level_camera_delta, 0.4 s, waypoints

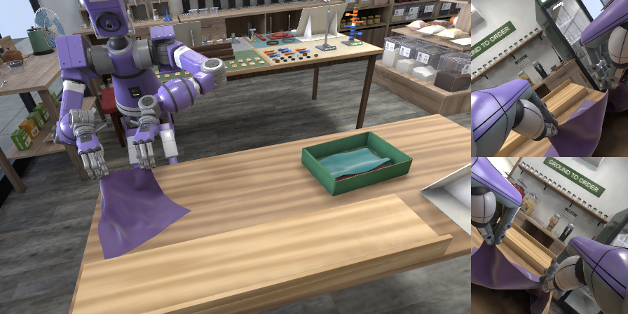R -461 528 719, 23 87 -45, 39 -50 -77, 0, tips 16 42 126, 24 50 126, 4 47 125, -13 47 121. L -334 529 748, 4 87 -50, -7 50 86, 0, tips 14 -40 125, 20 -50 125, 4 -47 126, -13 -47 122. Base. Camera 658, -4 57 82, 100 7 0

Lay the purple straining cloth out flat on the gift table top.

R563562569507470504500t501523492i496486494m501494497r500500500 L543561611507468502500t503480492i499513495m501506497r500500500 B500500500
